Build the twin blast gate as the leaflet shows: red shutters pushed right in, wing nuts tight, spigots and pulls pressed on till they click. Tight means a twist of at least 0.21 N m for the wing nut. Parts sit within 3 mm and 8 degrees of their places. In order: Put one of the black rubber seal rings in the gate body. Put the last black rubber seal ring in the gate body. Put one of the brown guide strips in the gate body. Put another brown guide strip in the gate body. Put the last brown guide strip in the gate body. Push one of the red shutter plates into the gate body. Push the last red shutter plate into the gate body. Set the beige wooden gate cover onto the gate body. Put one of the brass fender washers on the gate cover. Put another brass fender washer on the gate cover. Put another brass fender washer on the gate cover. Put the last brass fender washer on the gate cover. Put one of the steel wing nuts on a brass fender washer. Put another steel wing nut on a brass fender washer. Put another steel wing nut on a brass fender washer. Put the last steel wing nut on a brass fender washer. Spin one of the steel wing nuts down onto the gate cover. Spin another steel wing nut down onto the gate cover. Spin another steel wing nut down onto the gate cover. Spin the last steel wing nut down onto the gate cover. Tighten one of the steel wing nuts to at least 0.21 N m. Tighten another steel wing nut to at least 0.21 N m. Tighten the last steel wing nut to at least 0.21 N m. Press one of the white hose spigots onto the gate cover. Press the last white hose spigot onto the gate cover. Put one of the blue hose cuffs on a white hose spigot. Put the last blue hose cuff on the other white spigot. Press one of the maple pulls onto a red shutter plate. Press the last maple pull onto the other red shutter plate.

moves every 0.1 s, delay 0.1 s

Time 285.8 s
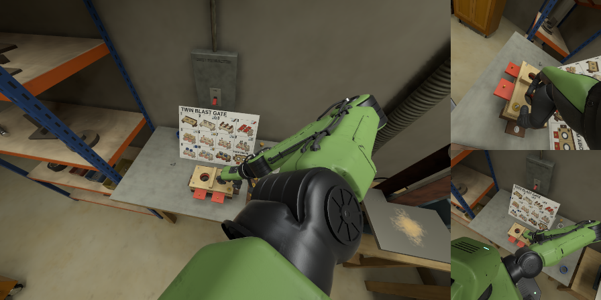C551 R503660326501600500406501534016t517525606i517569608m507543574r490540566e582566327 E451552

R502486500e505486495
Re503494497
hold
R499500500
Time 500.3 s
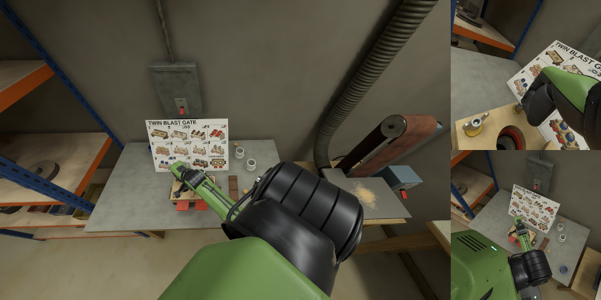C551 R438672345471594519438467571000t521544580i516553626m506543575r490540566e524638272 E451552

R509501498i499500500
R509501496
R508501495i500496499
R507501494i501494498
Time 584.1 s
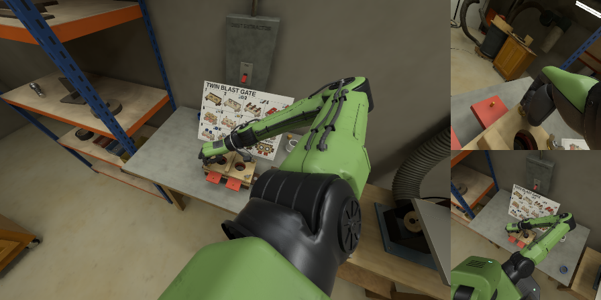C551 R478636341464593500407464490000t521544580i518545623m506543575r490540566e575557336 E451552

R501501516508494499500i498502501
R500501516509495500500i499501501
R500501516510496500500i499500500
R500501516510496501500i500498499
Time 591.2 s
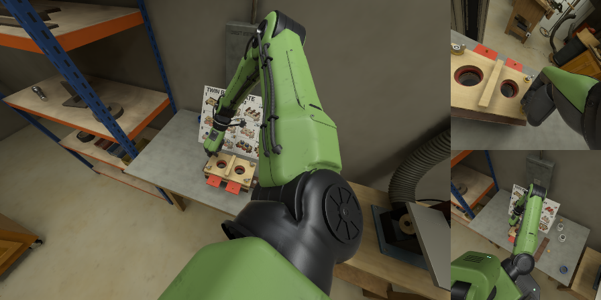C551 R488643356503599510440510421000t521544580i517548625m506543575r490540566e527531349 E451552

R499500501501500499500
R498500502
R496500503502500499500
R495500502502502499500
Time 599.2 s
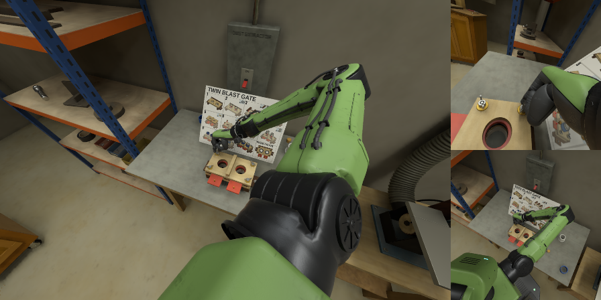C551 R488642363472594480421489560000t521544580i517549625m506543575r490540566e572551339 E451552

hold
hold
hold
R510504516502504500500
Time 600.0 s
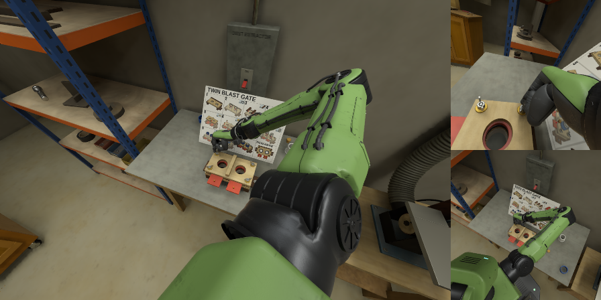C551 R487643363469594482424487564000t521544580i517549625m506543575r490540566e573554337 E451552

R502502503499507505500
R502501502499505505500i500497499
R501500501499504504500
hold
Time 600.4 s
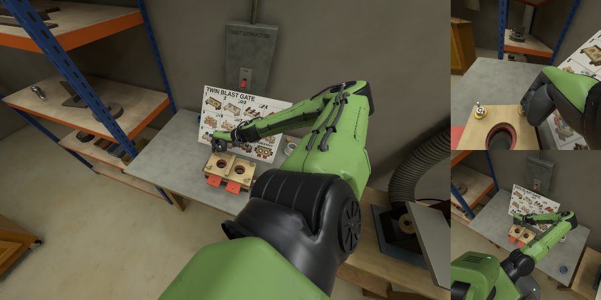C551 R486643362462591484431483570000t521544580i517546624m506543575r490540566e576560333 E451552

hold
R501500501
R501496501i499499499e501497499
R501488501e501489499
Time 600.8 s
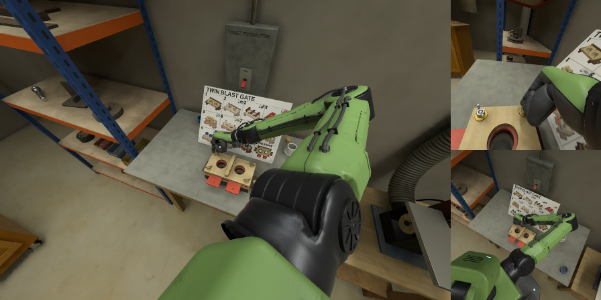C551 R485643362460590484432483572000t521544580i518546624m506543575r490540566e577561332 E451552

R501479501e500481500
R500474500i499500500e499475501
R500471499i500501501e498473503
R501473499e498475502
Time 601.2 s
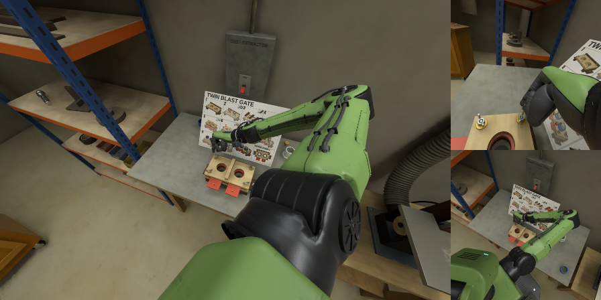C551 R485642362460590484432483572000t521544580i518544623m506543575r490540566e577562332 E451552

R502475499i499503501e500477500
R503478499500501501500e501480499
R503483499e503486497
hold
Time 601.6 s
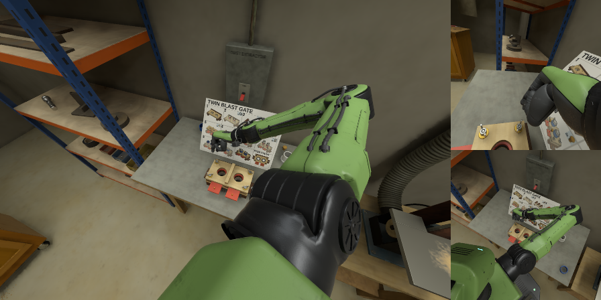C551 R485642362459590484433483572000t521544580i517548625m506543575r490540566e577562332 E451552

R500499500500500500500
R499501500
hold
hold
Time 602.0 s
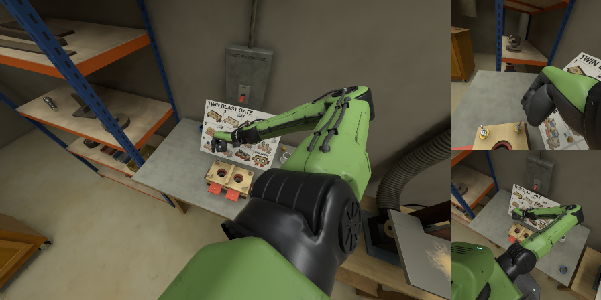C551 R485643362459590484433483572000t521544580i517548625m506543575r490540566e577561332 E451552

B500500498
B500500488
B500500470
R501500500 B500500453
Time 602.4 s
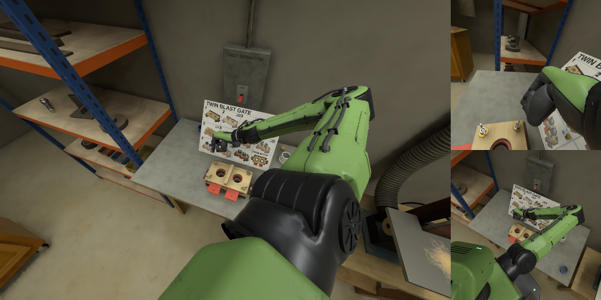C551 R485643362459590484433483572000t521544580i517548625m506543575r490540566e576561332 E451552

R502500500 B500500444
B500500444
B500500453
B500500469
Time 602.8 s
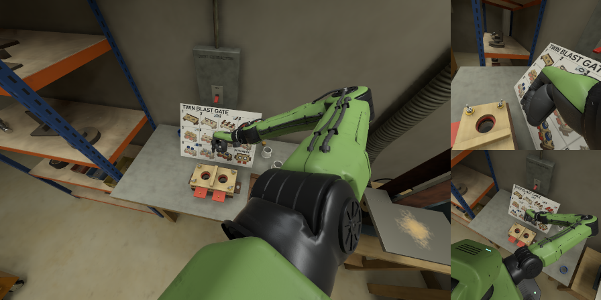C551 R485643362459590484433482572000t521544580i517548625m506543575r490540566e574561333 E451552

hold
R498499500
hold
hold
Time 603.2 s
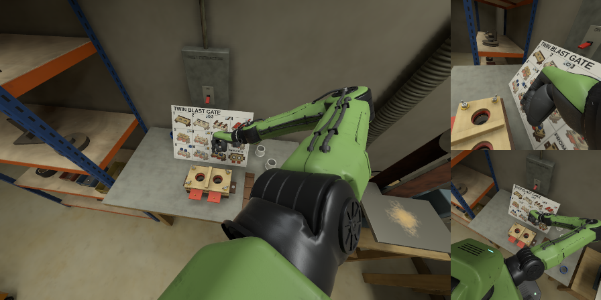C551 R485643362459590484433483572000t521544580i517548625m506543575r490540566e577561332 E451552

hold
hold
Rt500500504i500505501m500500501
Rt499497520i499521504m499502515
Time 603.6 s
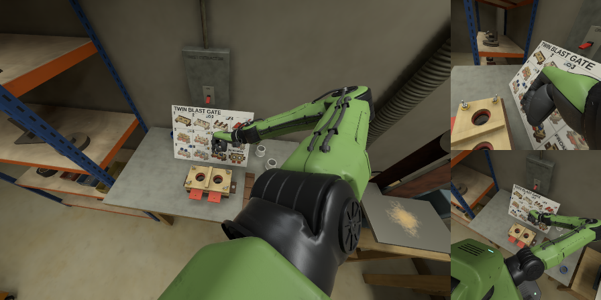C551 R485643362459590484433483572000t521544580i517548625m506543575r490540566e577561332 E451552

Rt496478540i500539504m498518538
Rt495455539i503548499m499549547
Rt496450524i506533498m501558534
Rt498463505i506522496m502541513
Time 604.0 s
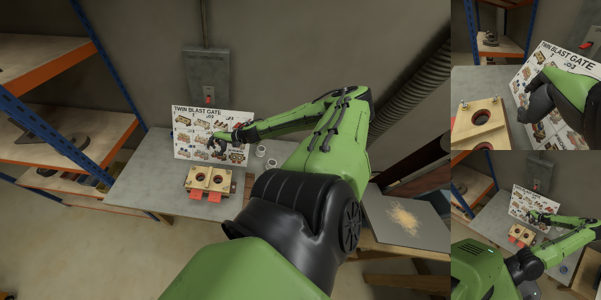C551 R485643362459590484433483572051t517515623i518591628m504572620r490540566e577561332 E451552

Rt499482498i504510498m502522501
hold
hold
hold
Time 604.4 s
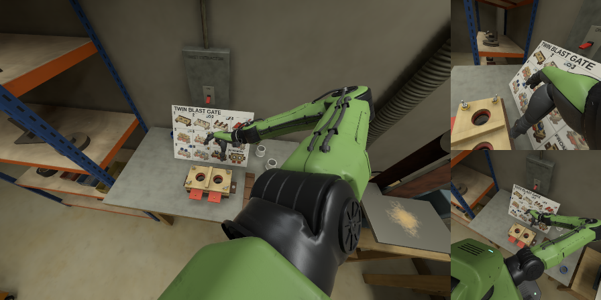C551 R485643362459590484433483572096t515488623i523606624m507606626r490540566e577561332 E451552

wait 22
R500499500
R500494500e500495500
R500486500e500487500
R500479499e499479501
R500474499e498475502
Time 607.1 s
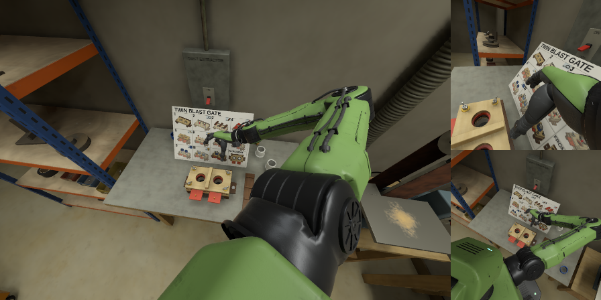C551 R485643362459590484433482572096t515488623i523606624m507606626r490540566e577561332 E451552

R500472499e498473503
R501473499e498475502
R502477499e500478500
R502484499e503486497
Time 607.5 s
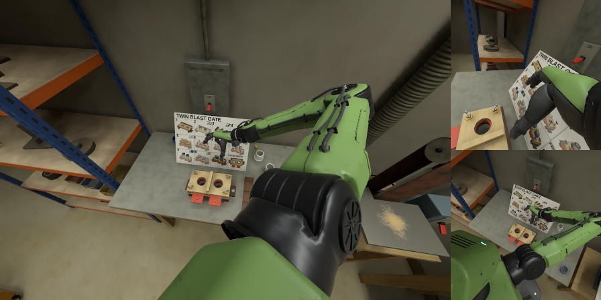C551 R485642362460590483433483572096t515488623i523606624m507606626r490540566e576560333 E451552

hold
hold
hold
hold
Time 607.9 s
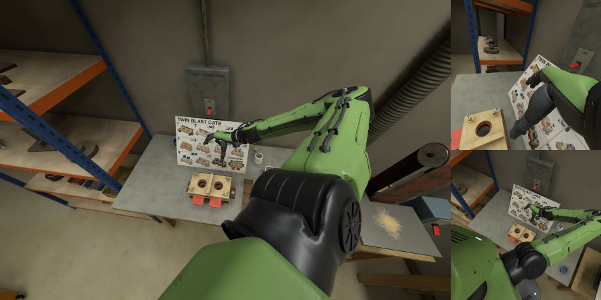C551 R485643362459590484433482572096t515488623i523606624m507606626r490540566e577561332 E451552

hold
hold
hold
hold
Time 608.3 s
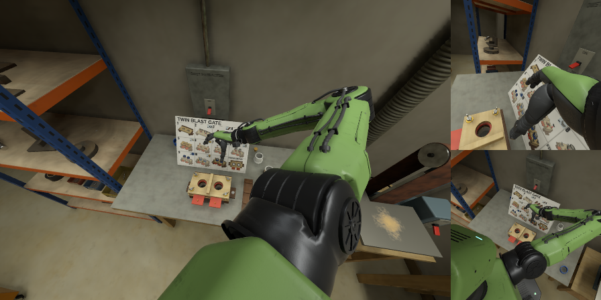C551 R485643362459590484433482572096t515488623i523606624m507606626r490540566e577561332 E451552

hold
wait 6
R503502499500497499500t500508501i500492501m500496499
R506504499500495499500t500516501i500484501m500488499
R509506499500492498500t500515501i500485501m500488500
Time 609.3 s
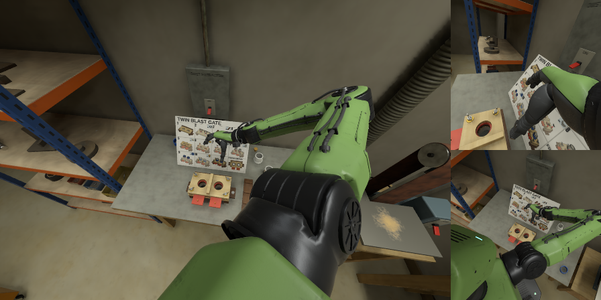C551 R486643362460590483432483571096t515490623i523604624m507605625r490540566e577561332 E451552

R511507498499489497500t500511500i500494500m500487500
R514509497499486497500i500496500m500494500
R517509497499486498500m500495500
R521510496499486498500m500497500
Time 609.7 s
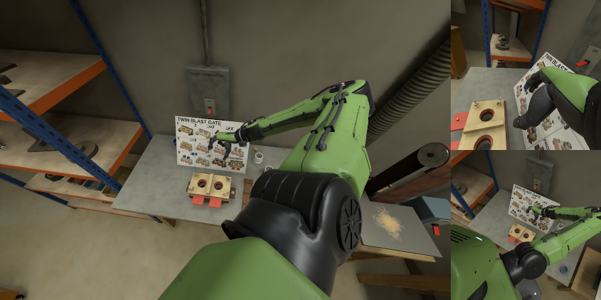C551 R491646361466591477421486560069t515506624i523590625m507590625r490540566e575558334 E451552

R524512496500487497500
R527513496500488498500
R529514496500490498500
R530514497501492498500
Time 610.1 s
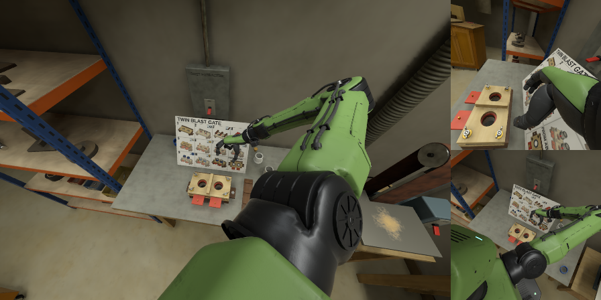C551 R501651359474592471411488543066t515506624i523588625m507587625r490540566e575557334 E451552

R529513498501493497500
R524511498501495498500
R512506499501497499500
R503502499
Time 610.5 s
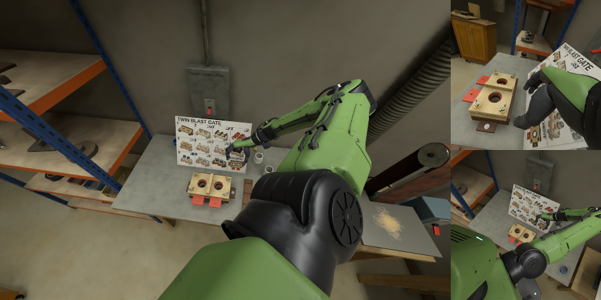C551 R513657358479593470406490534066t515507624i523588625m507587625r490540566e576559333 E451552

R499500500500500499500
R499500500
hold
hold
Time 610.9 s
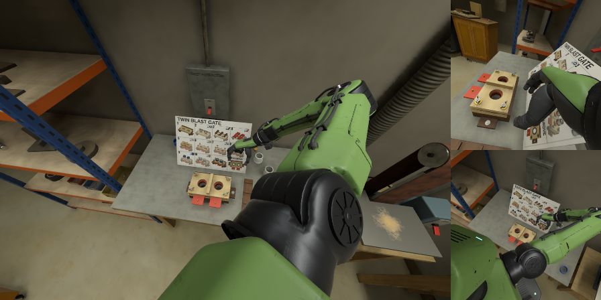C551 R514657358480593470406491533066t515507624i523588625m507587625r490540566e576559333 E451552

R503501501501500500500
R506504503502501500500
R510506504503502499500
R513508505504502498500
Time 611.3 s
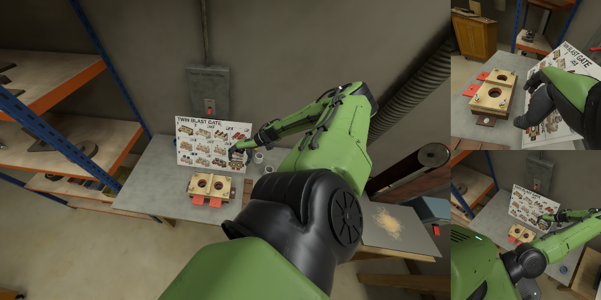C551 R516659359480594472406490534066t515506624i523588625m507587625r490540566e577559332 E451552

R517510505504502498500
R519512506504502498500
R520511506504502498500
R520511506504502498500
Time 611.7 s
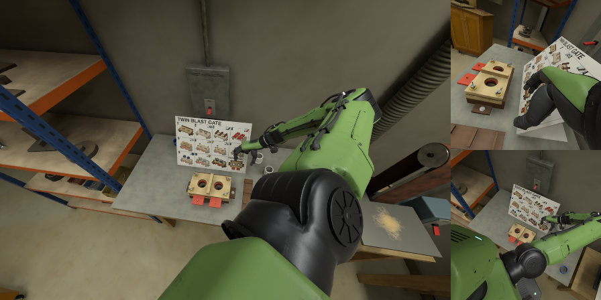C551 R523663362482596478407491536066t515506624i523588625m507587625r490540566e579562330 E451552

R520510505505502497500
R520511504505502497500
R520510504504502497500
R520510504504502497500
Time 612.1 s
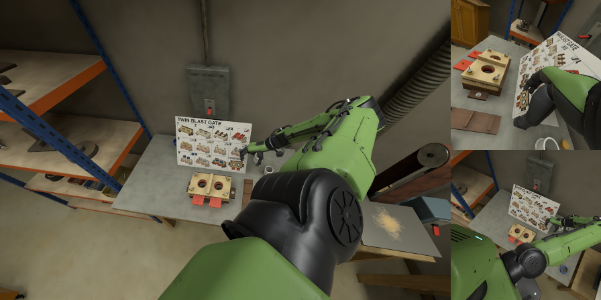C551 R532668364485598485408492538066t515506624i523588625m507587625r490540566e582565327 E451552

R521511503504502497500
R522511501504501497500
R522510501503501497500
R521510501503502496500
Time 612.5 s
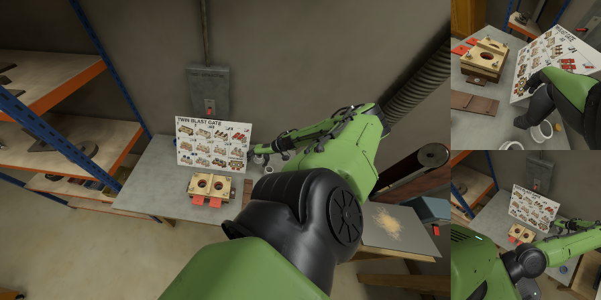C551 R541672365489599491409493540066t515507624i523588625m507587625r490540566e585568323 E451552

R521510500503502496500
R522509499503501496500
R522509498503501496500
R521509498503502496500
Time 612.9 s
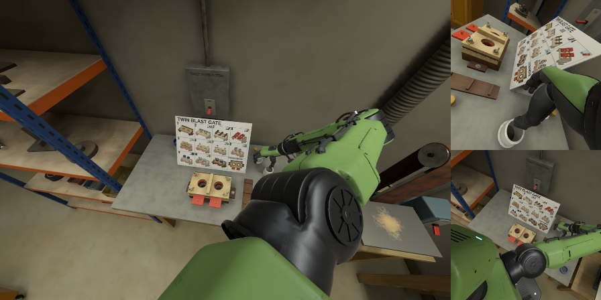C551 R551676366494600495409497542066t515506624i523588625m507587625r490540566e587570320 E451552

R519508498503502497500
R516507498503501497500
R512505499502501497500
R509503499
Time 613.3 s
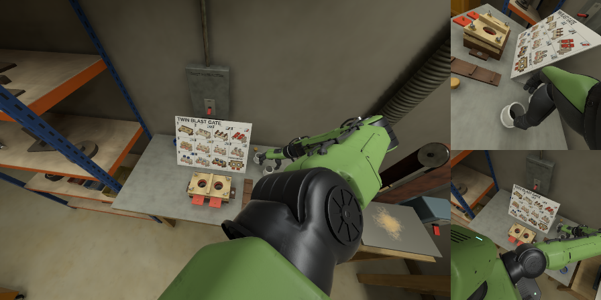C551 R558679365498600499410499544066t515506624i523588625m507587625r490540566e589572317 E451552

R505502499501500499500
hold
hold
hold
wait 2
